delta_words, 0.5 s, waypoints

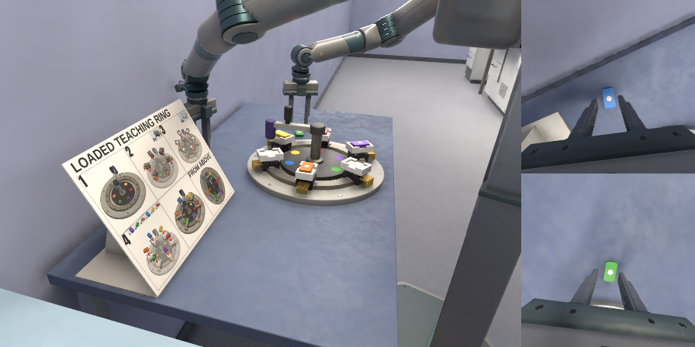R 155 499 1389, 0 100 0, 100 0 3, 47. L -190 499 1115, 0 100 0, 54 0 84, 48. Base. Camera 546, 1 46 89, 100 -1 0

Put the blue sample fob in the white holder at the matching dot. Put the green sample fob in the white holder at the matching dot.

R right 8 down 31 L right 4 down 30 away 2 B500500500
